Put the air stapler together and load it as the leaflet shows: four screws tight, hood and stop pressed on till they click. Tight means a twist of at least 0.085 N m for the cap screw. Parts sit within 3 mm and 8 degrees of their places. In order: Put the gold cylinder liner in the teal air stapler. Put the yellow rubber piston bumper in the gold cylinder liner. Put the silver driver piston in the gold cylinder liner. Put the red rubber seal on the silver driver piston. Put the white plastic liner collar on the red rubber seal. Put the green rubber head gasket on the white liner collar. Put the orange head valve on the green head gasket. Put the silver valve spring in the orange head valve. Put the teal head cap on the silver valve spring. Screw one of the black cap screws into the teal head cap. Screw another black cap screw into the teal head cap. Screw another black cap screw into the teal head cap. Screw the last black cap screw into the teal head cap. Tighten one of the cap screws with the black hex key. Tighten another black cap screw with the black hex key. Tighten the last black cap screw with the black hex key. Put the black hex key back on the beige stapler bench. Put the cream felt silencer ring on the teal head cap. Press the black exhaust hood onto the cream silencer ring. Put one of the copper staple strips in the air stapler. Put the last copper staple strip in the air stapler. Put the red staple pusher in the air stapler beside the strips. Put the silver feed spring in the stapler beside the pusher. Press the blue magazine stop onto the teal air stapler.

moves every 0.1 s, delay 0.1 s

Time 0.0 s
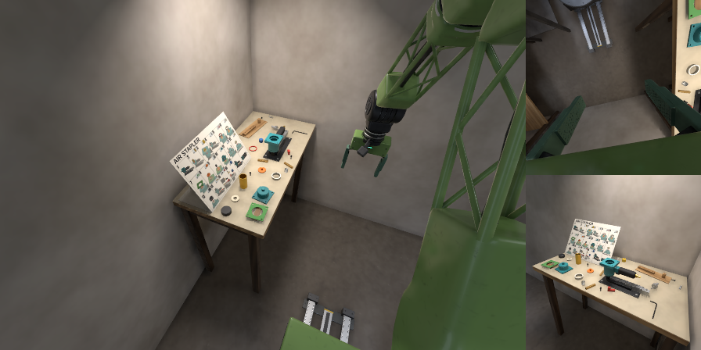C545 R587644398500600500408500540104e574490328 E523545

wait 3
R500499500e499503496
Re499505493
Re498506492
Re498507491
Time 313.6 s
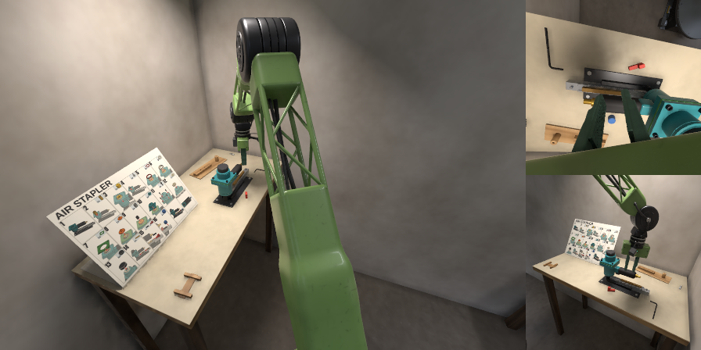C535 R479646476500600491499491400027e502516391 E477535

R503497480497535501500
R502497481497535502500
R502498481497535502500
R501499481497535502500
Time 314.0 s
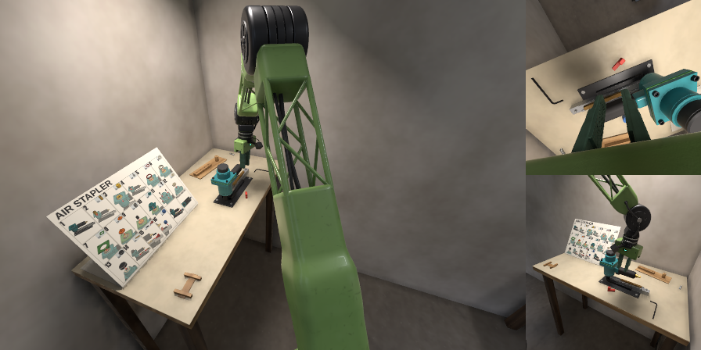C535 R480645468493599489449487415027e505511386 E477535

R501501481498535502500
R502513483498533502500
R502526484499531502500
R502541486499529502500
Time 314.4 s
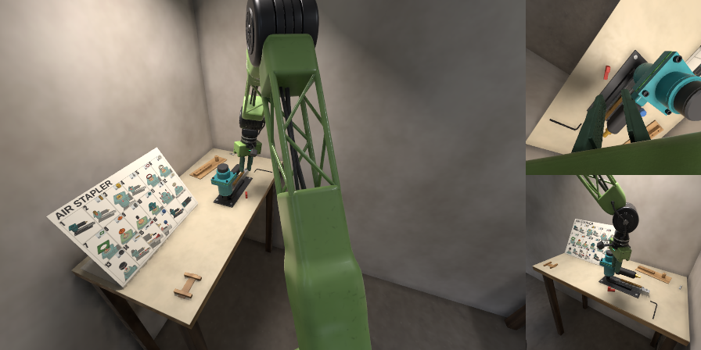C535 R480647460485598492415482451027e508507382 E477535

R502547488499525502500
R502541492500518502500
R501526494500511501500
R500511497500505500500
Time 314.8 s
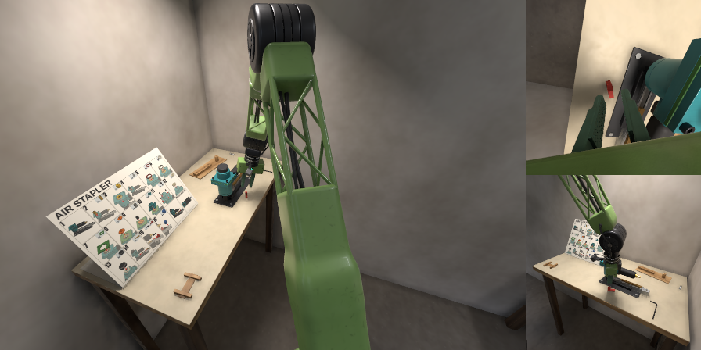C535 R481665454480598497403480485027e509512387 E477535

hold
hold
hold
R500500500
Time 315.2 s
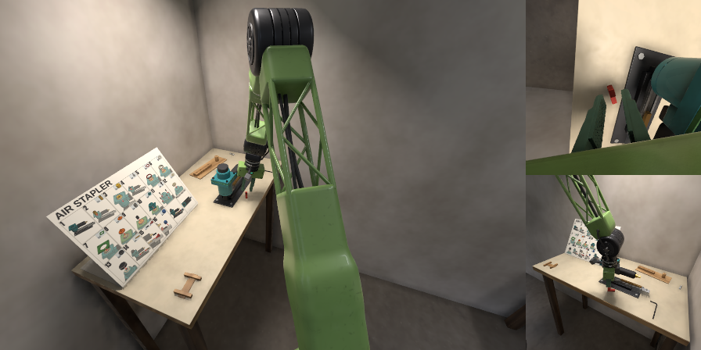C535 R481668454480598498403479490027e508513389 E477535

hold
hold
R500506500
R499513500
R499520500
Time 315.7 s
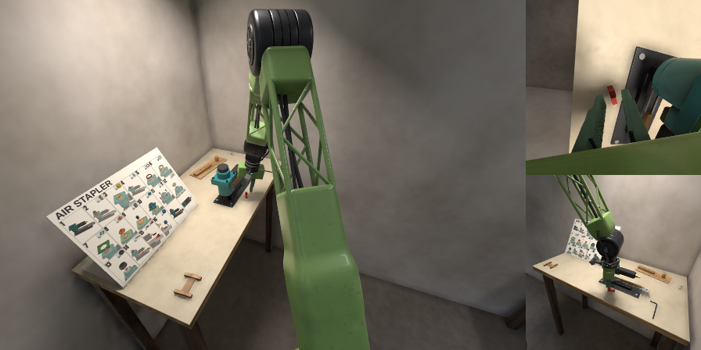C535 R481670454480598498403480489027e508513389 E477535

R499523499
R500519499
R500512500
hold
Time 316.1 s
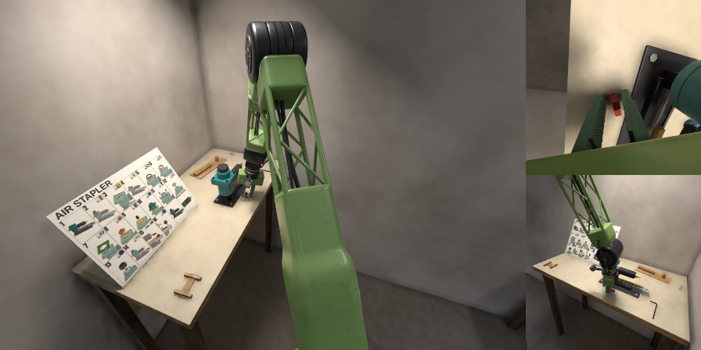C535 R481678454480598498403480489027e507518394 E477535

hold
hold
R500500500500500500473
hold
hold
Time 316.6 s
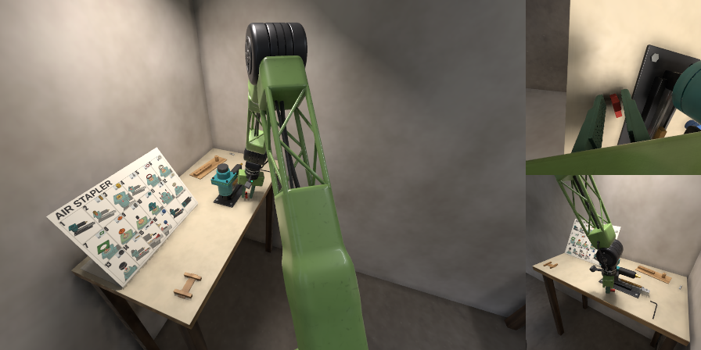C535 R481679454480598498403479489021e507519395 E477535

hold
hold
hold
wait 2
R500495500
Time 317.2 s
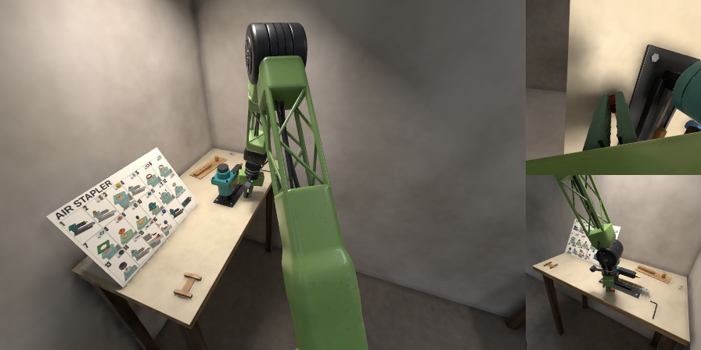C535 R481679454480598498403479489010e507519395 E477535

R500488500
R500478500500499500500
R500469502500496500500
R500463506499489499500
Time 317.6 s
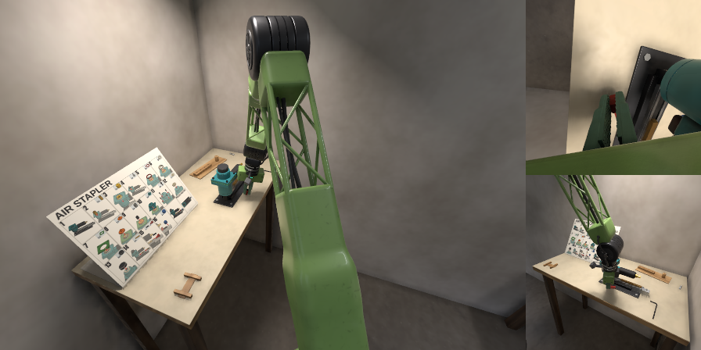C535 R481672454480598498403480488010e507516392 E477535

R500461511498481498500
R500462515498473497500
R500463519498468497500
R500467521499466496500
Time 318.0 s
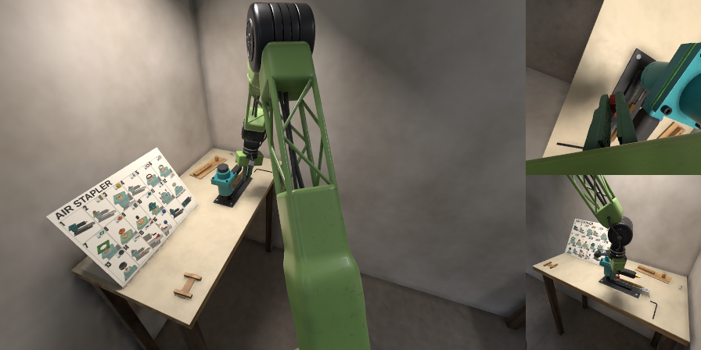C535 R481655459485598490411482458010e508511386 E477535

R501475521499466496500
R501484521499466496500
R501491522500466495500
R500497523501466495500
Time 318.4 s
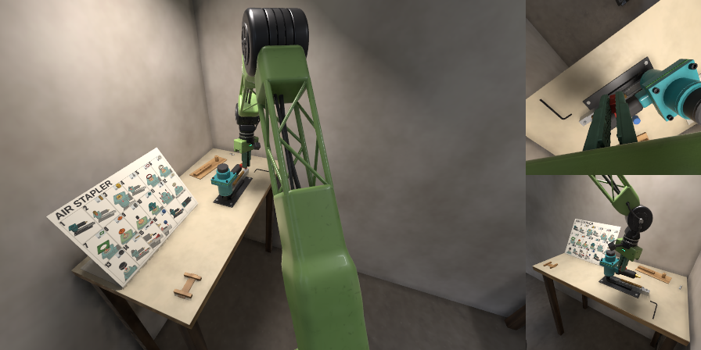C535 R481645469499599484446486417010e504514389 E477535

R500498523502467496500
R502499524502467496500
R501499524502466496500
R500499524503466497500
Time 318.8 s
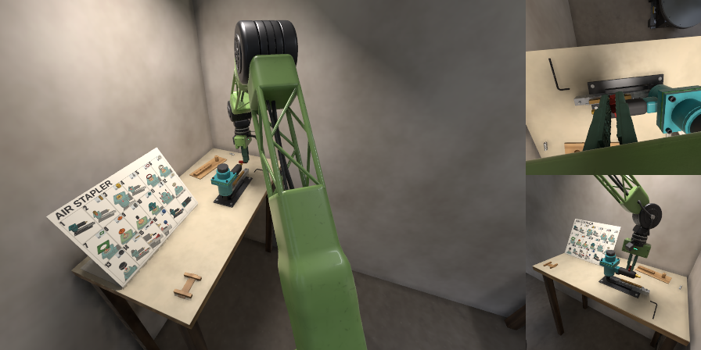C535 R482644478510599488486489402010e501518392 E477535

R499499525504466497500
R499500525504467497500
R498501525504467498500
R499502525504466499500
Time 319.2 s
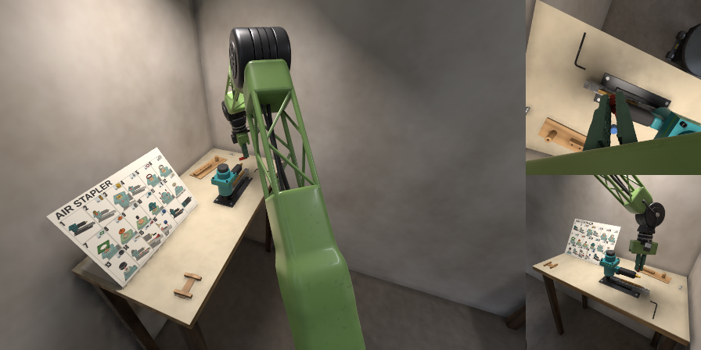C535 R481644489518598499535493407010e498521394 E477535

R498505525504466499500
R497514526505467499500
R497522525505467500500
R497530523504469501500
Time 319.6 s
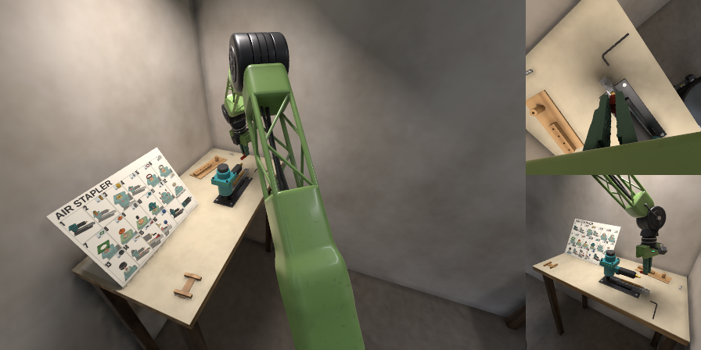C535 R480650501515598516580497440010e497525398 E477535

R497536520504474501500
R498534513503482501500
R498527506502490501500
R499517502
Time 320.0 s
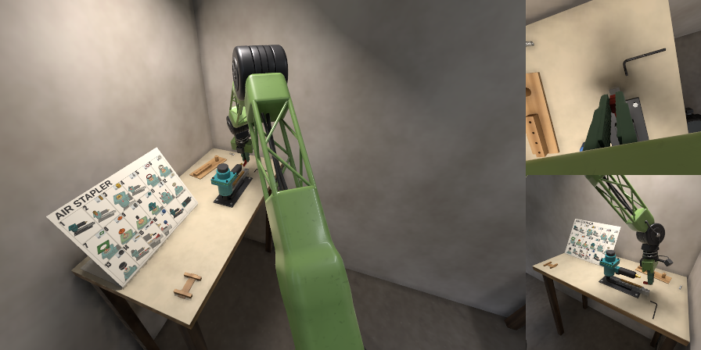C535 R479662507509597522593500464010e498530403 E477535

R500510501
R500504500500500500500
hold
hold
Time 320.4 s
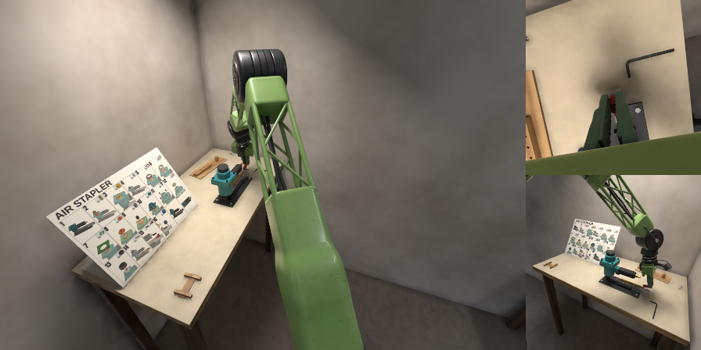C535 R479666507508597523594500465010e497533405 E477535

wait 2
R500502499
R500503498
R498504495499500500500
R497504493498500501500
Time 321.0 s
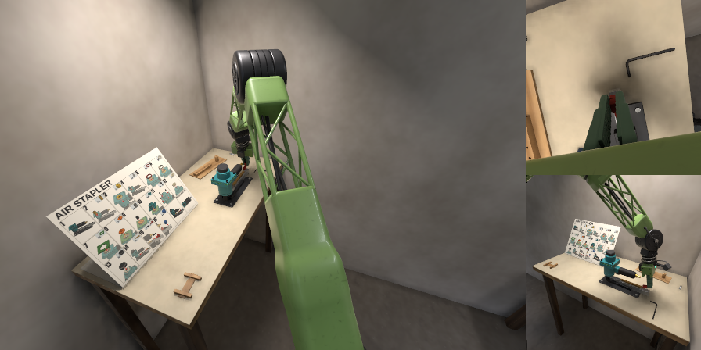C535 R479666507508597523594500465010e497533405 E477535

R496504490495500502500
R496504488493500502500
R496504489490500503500
R497504491489500504500
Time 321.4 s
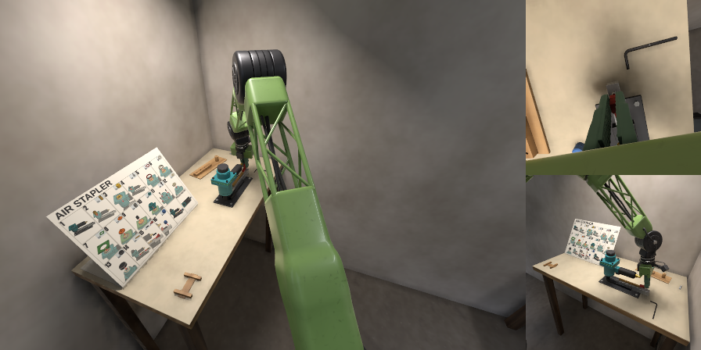C535 R477668502506599515594500465010e497534406 E477535

R498504494489500504500
R498504494491500504500
R498504496494500502500
R499504496498500501500
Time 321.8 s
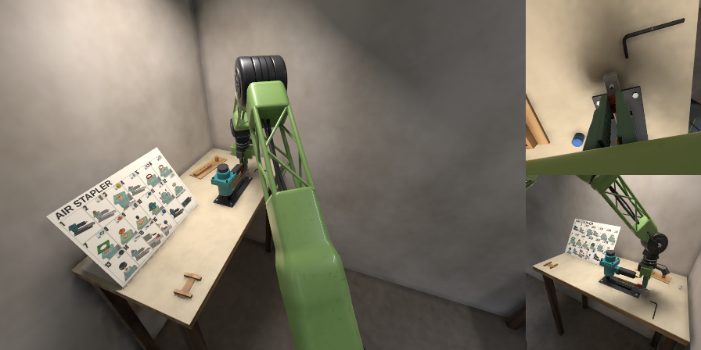C535 R476670500501600502594500465010e498537408 E477535

R498503495
R499502494
R498502494
R498500496
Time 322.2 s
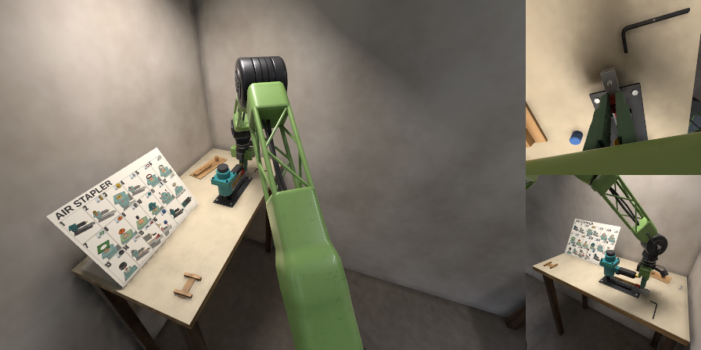C535 R476671497500600501594500465010e498537408 E477535

R499499498
R500500499
hold
hold
hold
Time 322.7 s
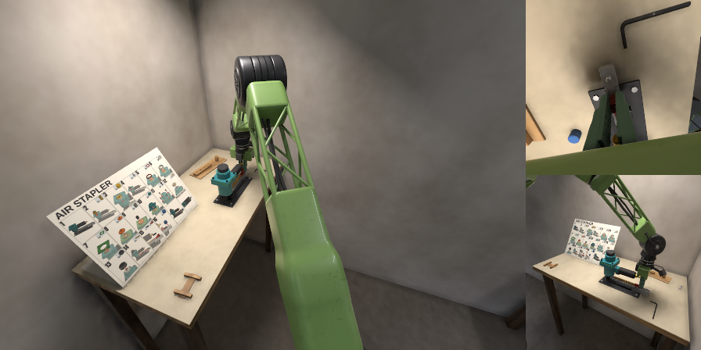C535 R475671496500600501594500465010e498536408 E477535

R500500500500500500514
R500500500500500500506
hold
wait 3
R500495500
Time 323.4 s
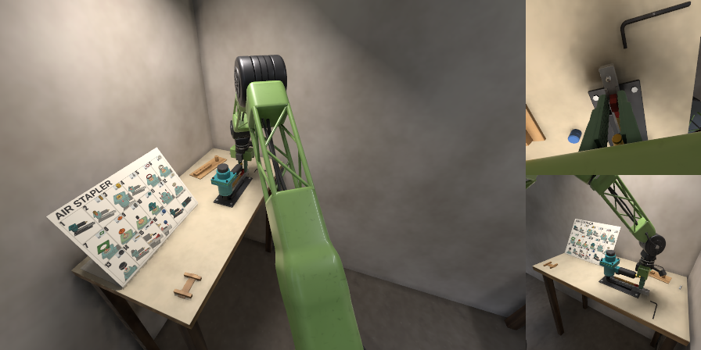C535 R475671496500600501594500465016e498536408 E477535

R500488501
R499480502499502500500
R498476506498506500500
R494482515497514502500
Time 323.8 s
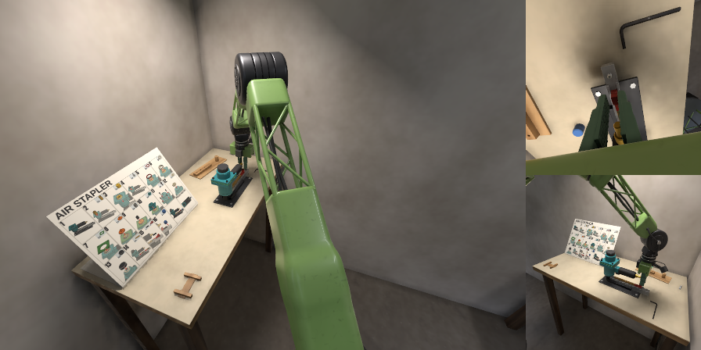C535 R475665497500600500593500463016e498534407 E477535

R490493524496522503510
R487504532494529504500
R485507535494532505500
R485509537495533506500
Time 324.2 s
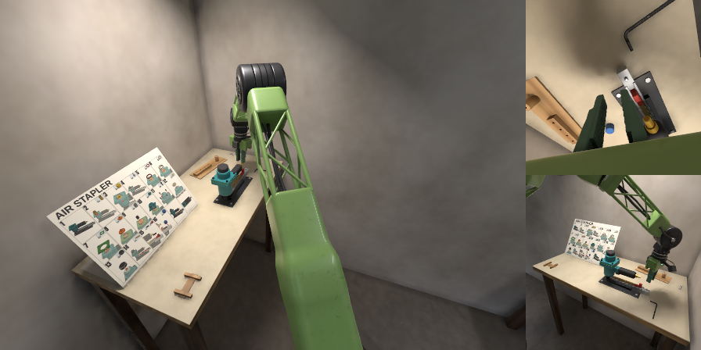C535 R471662508494600494575500434026e498541412 E477535

R484509537495533506500
R484509538496533507500
R484509539498533508500
R484507539499533508500
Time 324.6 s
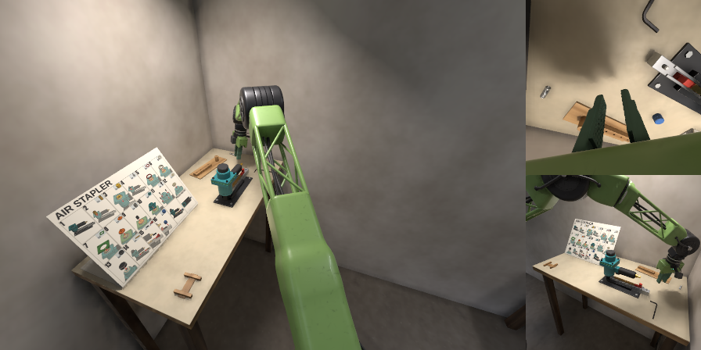C535 R464666524482598493535500406026e499559423 E477535

R484508540499534509500
R485508541500534509500
R486507542502533508500
R485507541503532508500
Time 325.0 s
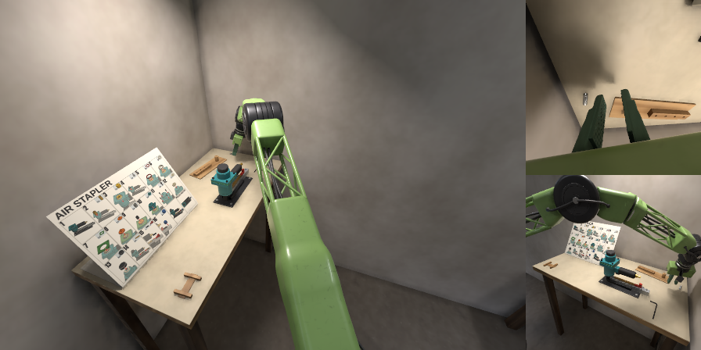C535 R458669541469595504486499401026e500573430 E477535

R487508538503530507500
R491505529503523505500
R494503519503514504500
R497500509502507502500
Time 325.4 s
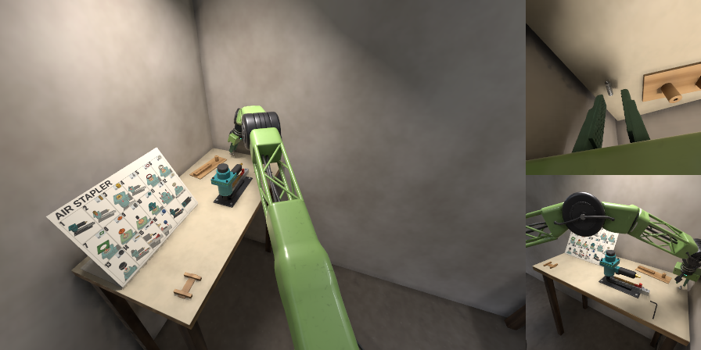C535 R453671555466592519450500413026e498583433 E477535

hold
R500500502500500500500
hold
R501500501
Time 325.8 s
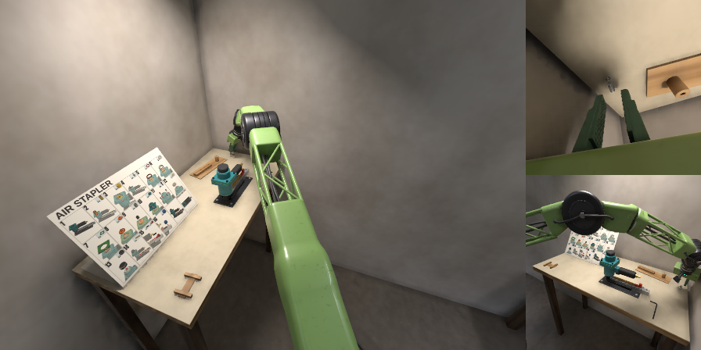C535 R452672556466591523446501416026e498582433 E477535

hold
hold
R501504501499499500492
R501510501
R500517501498499500500
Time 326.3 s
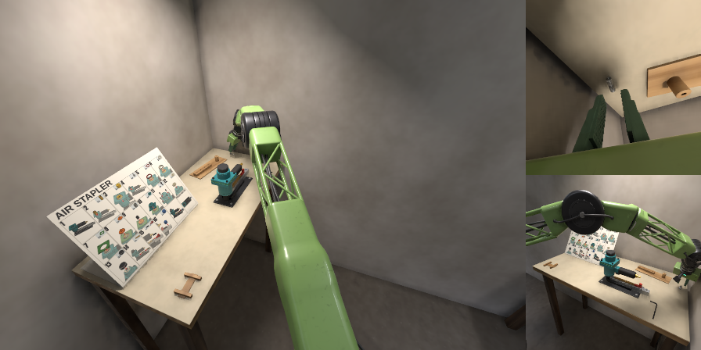C535 R452672556466591524446502416022e498582433 E477535

R500521501
R500518501
R501513501
hold
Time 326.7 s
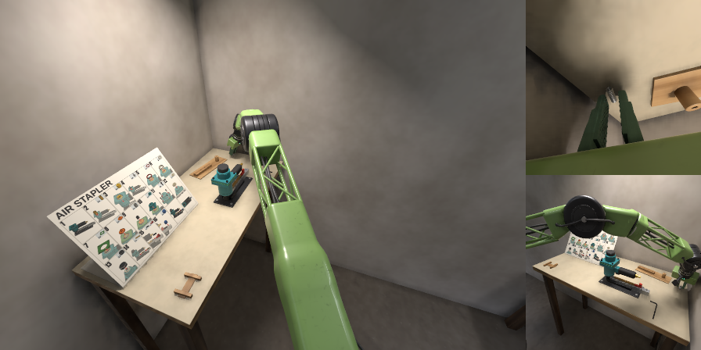C535 R452678557467591524446502416018e497585434 E477535

hold
hold
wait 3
R500503501497500501508
hold
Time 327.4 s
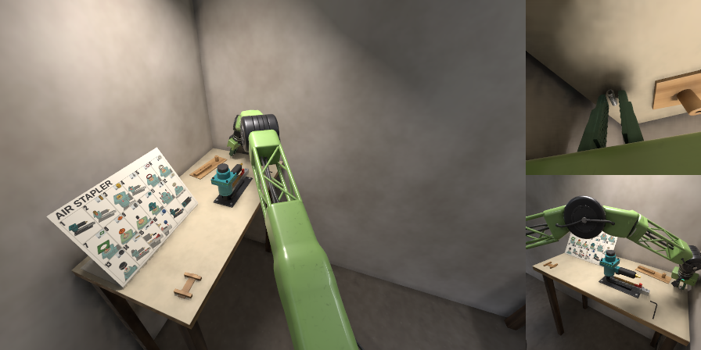C535 R452679557467591524446503416018e497585434 E477535

hold
hold
R501501500
R501498500
R501491500
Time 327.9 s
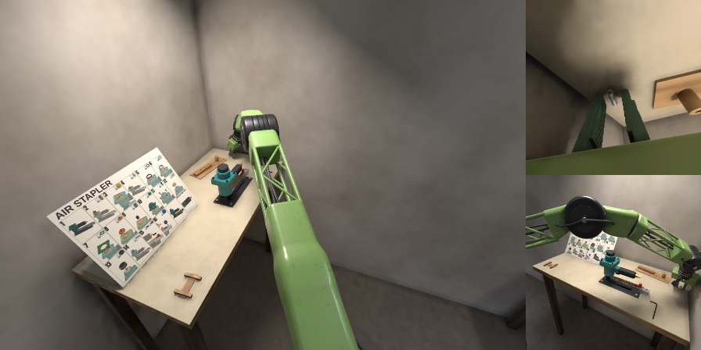C535 R452679557467591524446502416026e497585434 E477535

R501483500498499501500
R502479501
R502483501
R501490501
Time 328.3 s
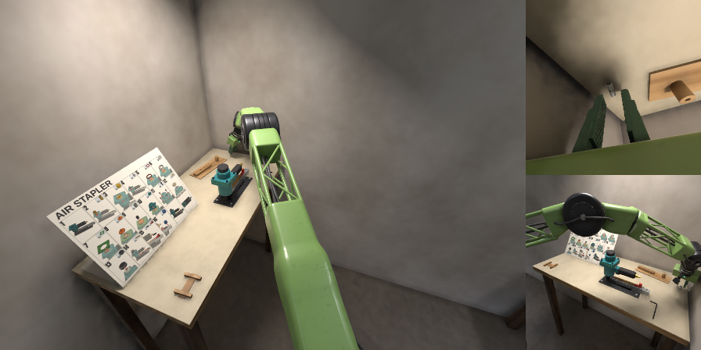C535 R452674556466591523446501416026e498583434 E477535

hold
R502495501
R502497501
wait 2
R501499502501499499494
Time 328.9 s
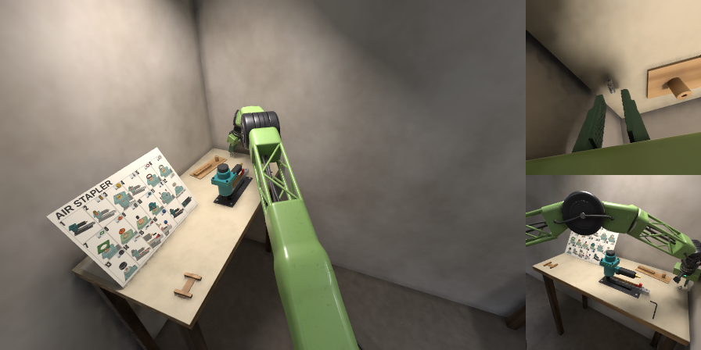C535 R452672556466591523446501416026e498582433 E477535

R501500502504499497500
R501501502506500496500
R500502500506500496500
hold
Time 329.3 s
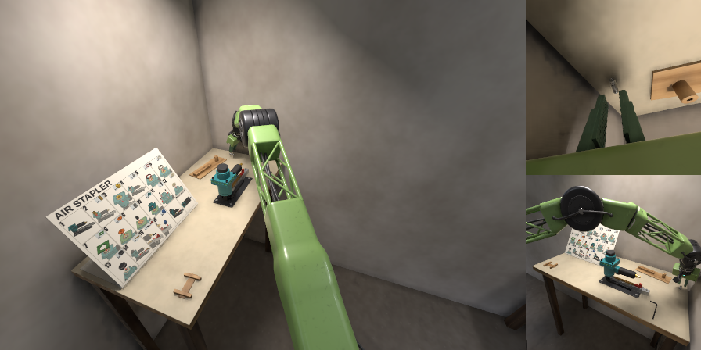C535 R453673557470591529446509416020e497579432 E477535

hold
hold
hold
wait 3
R500504500500500500496
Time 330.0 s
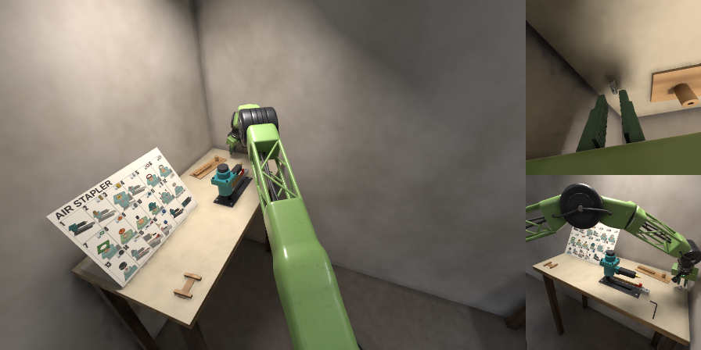C535 R453673557471591531447511416020e496578431 E477535

R500508500
R500513500
R500514500
R500512500
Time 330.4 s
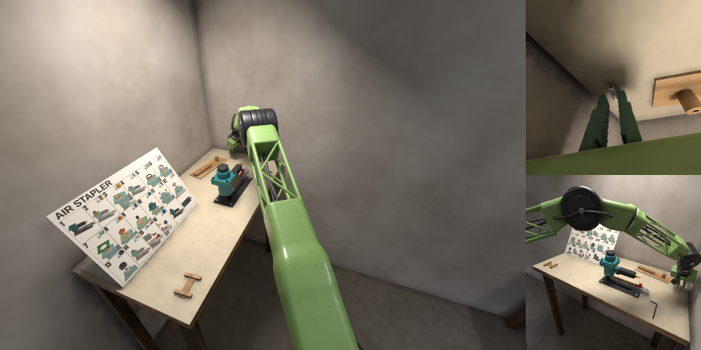C535 R453677557471591531447511416016e496579432 E477535

R500507500
R500503500
R500501500
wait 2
R500501500500500500484
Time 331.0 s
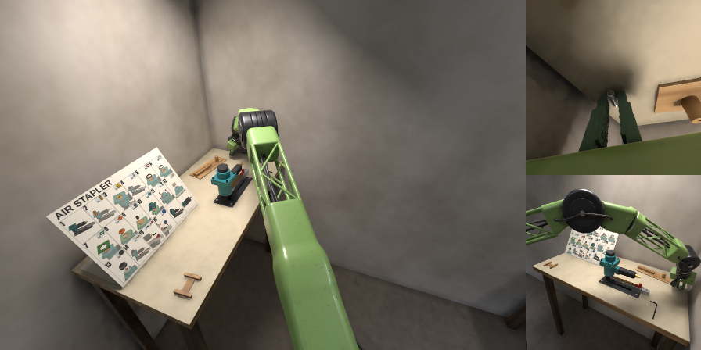C535 R453679557471591531447511416016e496581432 E477535

hold
hold
hold
hold
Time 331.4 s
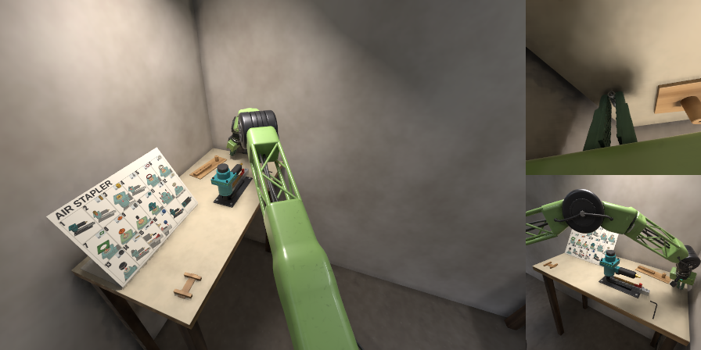C535 R453680557471591531447511416009e496581432 E477535

hold
R500497499
R500494497
R501487490
R502482482500498500500
R505480474500492500500
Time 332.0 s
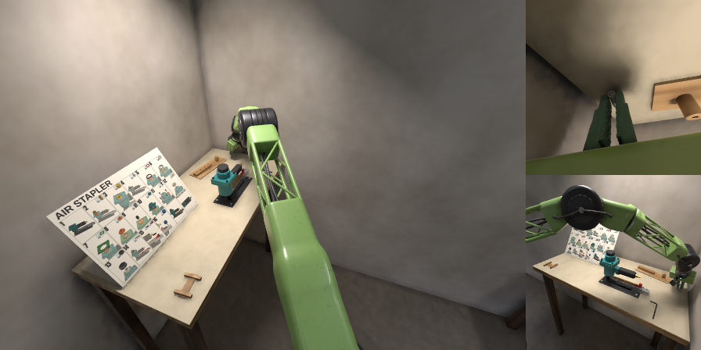C535 R453677555471591531447511416009e496577431 E477535

R507484470499485500500
R510491469498477500500
R511494470497471500500
R513497470497468500500
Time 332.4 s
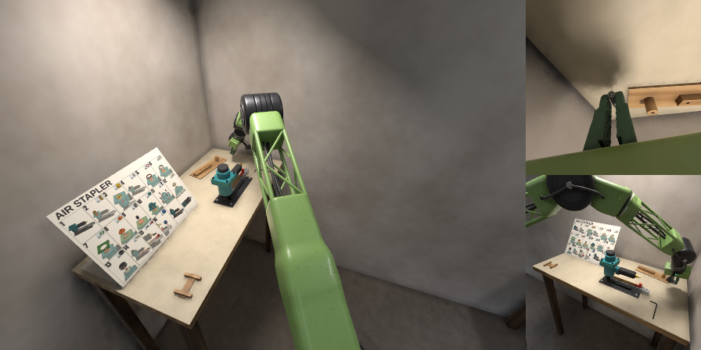C535 R455670543465591524465511407009e500564426 E477535

R513497469497466501500
R514496468497466500500
R516497469497466500500
R516496468497466499500
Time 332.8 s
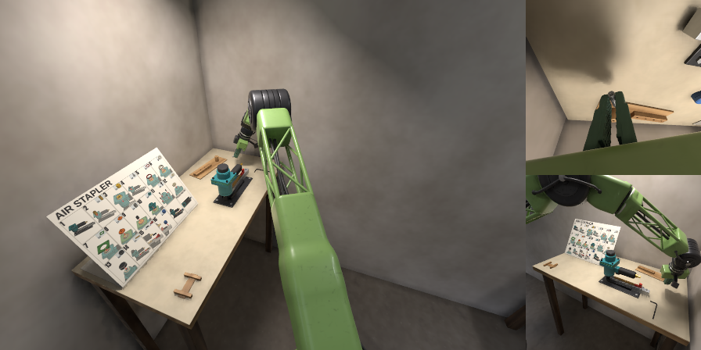C535 R461669530459591502512508401009e505561425 E477535

R517496469497466499500
R516497469497466499500
R518498469497466498500
R519497470498466498500
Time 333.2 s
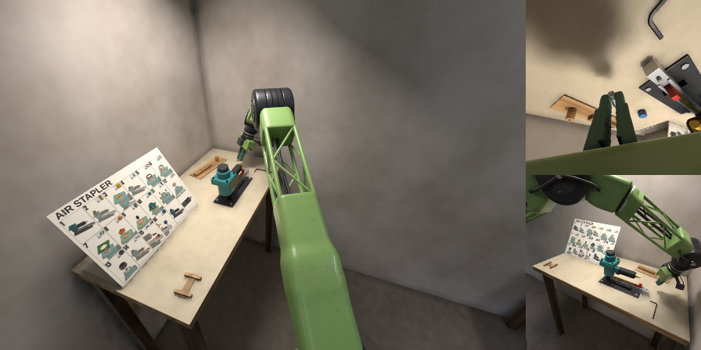C535 R468667516464591480558505418009e507561426 E477535

R519497471498466498500
R517500476498471498500
R512503481498477498500
R508504488499486498500
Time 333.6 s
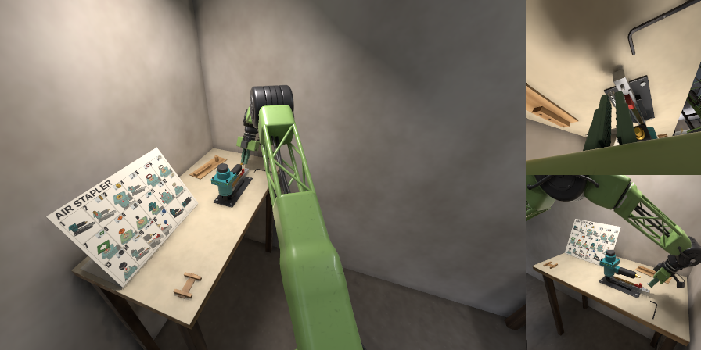C535 R475666505480591465588502453009e506558424 E477535

R503505495500494499500
R501503499500498500500
hold
hold
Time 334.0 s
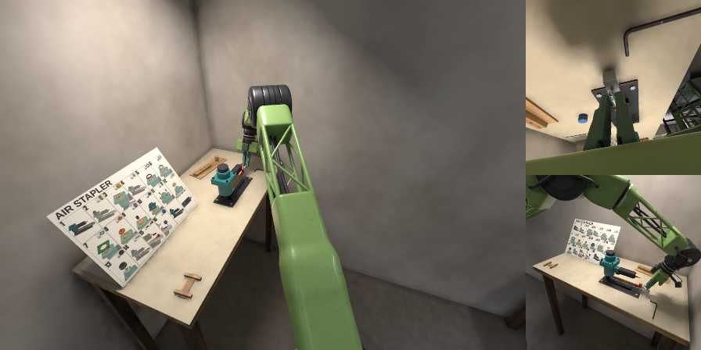C535 R477668501486591462594500465009e505558424 E477535

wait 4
R500501497
R499502494
R498502492
R497502492
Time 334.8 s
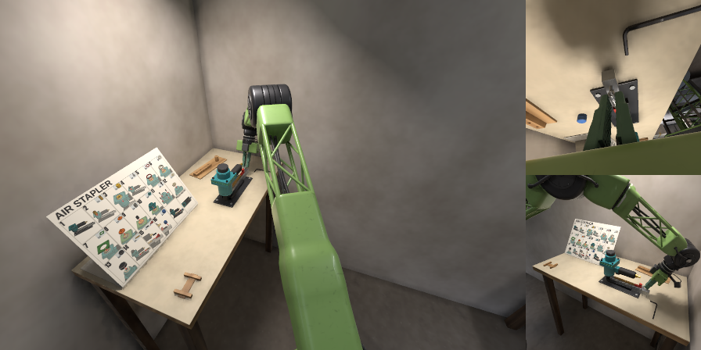C535 R477668500486591462594500465009e505557423 E477535

R497501492
R497502492
R497503492
R497504493
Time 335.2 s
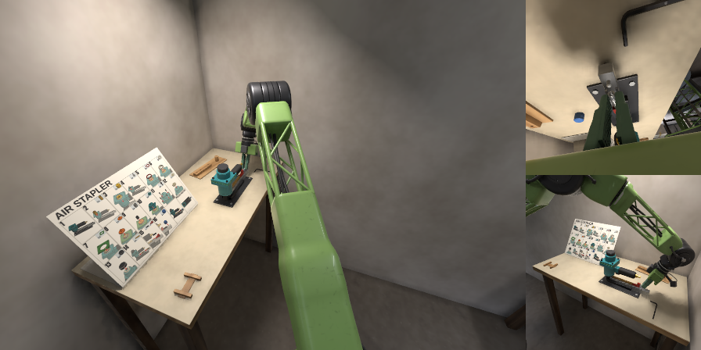C535 R476669497486591462594500465009e504555422 E477535

R498504496
R500503499
R500503500
R500502500
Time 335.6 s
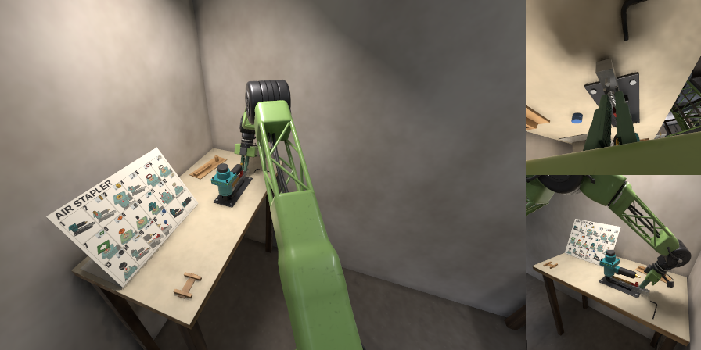C535 R475671495486591462594500465009e503554421 E477535

hold
hold
hold
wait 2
R500500500500500500515
